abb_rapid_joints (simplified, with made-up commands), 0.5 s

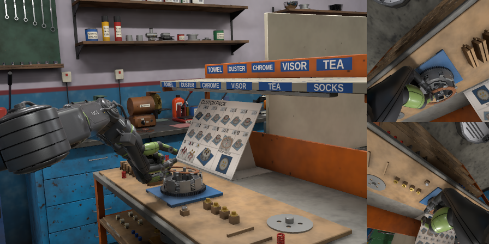R joints 134 69 -122 131 68 -56 -105, 500 -262 181, 99 3 -10, -11 23 -97, 1, tips 15 35 124, 16 58 126, 6 44 74, -10 40 66, -22 39 60. L joints 90 -2 -87 85 48 -88 -90, 560 -100 100, 98 0 -19, 19 7 98, 0, tips 16 -40 124, 17 -53 126, 6 -45 63, -10 -43 56, -22 -42 50. Torso joints 331. Base. Camera 70 -1104 398, 48 87 -14, 87 -49 -5
T_ROB_R: MoveAbsJ [133.9,69.4,-121.8,130.6,68.2,-56.3,-105.2], v10, fine, tool0;
T_ROB_R: g_MoveTo 0.6;
T_ROB_R: Set_thumb [15.1,35.3,123.9];
T_ROB_R: Set_index [16.2,58.1,125.6];
T_ROB_R: Set_middle [6.4,43.9,74.1];
T_ROB_R: Set_ring [-10.0,40.3,65.9];
T_ROB_R: Set_little [-21.5,38.7,59.6];
T_ROB_L: MoveAbsJ [89.8,-2.4,-87.2,85.4,47.8,-88.1,-90.4], v10, fine, tool0;
T_ROB_L: g_MoveTo 0.0;
T_ROB_L: Set_thumb [16.0,-39.7,124.2];
T_ROB_L: Set_index [16.7,-52.6,125.8];
T_ROB_L: Set_middle [6.4,-45.1,62.7];
T_ROB_L: Set_ring [-10.3,-43.0,55.8];
T_ROB_L: Set_little [-22.0,-41.9,50.4];
Set_torso [330.8];
Set_base [0.0,0.0,0.0];

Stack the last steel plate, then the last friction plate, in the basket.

T_ROB_R: MoveAbsJ [133.9,69.4,-121.8,130.8,68.1,-56.3,-105.1], v10, fine, tool0;
T_ROB_R: g_MoveTo 0.7;
T_ROB_R: Set_thumb [15.1,35.2,123.9];
T_ROB_R: Set_index [16.8,58.8,125.5];
T_ROB_R: Set_middle [6.4,43.9,74.2];
T_ROB_R: Set_ring [-10.1,40.6,65.3];
T_ROB_R: Set_little [-21.4,39.2,59.4];
T_ROB_L: MoveAbsJ [88.8,-2.3,-88.9,85.6,46.8,-86.9,-89.2], v40, fine, tool0;
T_ROB_L: g_MoveTo 0.3;
T_ROB_L: Set_thumb [19.1,-51.7,120.1];
T_ROB_L: Set_index [18.5,-40.6,121.2];
T_ROB_L: Set_middle [6.4,-45.1,62.6];
T_ROB_L: Set_ring [-10.5,-43.2,55.5];
T_ROB_L: Set_little [-21.4,-41.6,51.0];
Set_base [0.0,0.1,0.0];
